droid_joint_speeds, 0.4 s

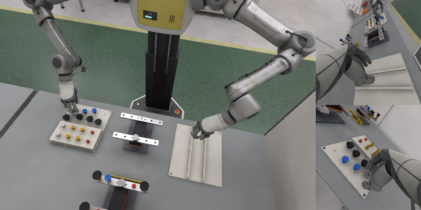R joints 14 76 -62 119 10 -33 64, 476 -361 49, -1 0 -100, 95 32 -1, 41, tips 14 22 134, 26 79 135, 7 79 135, -11 44 71. L joints 35 73 -53 116 87 -44 -27, 540 294 134, 0 0 -100, -37 93 0, 40, tips 14 -23 134, 26 -79 135, 7 -79 135, -11 -43 71. Torso joints 890. Base. Camera 968 138 860, -59 -8 -80, -20 98 5

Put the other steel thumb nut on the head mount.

[0.44, 0.15, -0.49, -0.14, 0.43, 0.60, -0.72, 0.60, 0.000, 0.000, 0.000, 0.000, 0.000, 0.000, 0.000, 0.000, 0.000, 0.000, 0.000, 0.000, 0.00, 0.00, 0.00, 0.00, 0.00, 0.00, 0.00, 0.62, 0.000, 0.000, 0.000, 0.000, 0.000, 0.000, 0.000, 0.000, 0.000, 0.000, 0.000, 0.000, 0.000, 0.000, 0.000, 0.000]
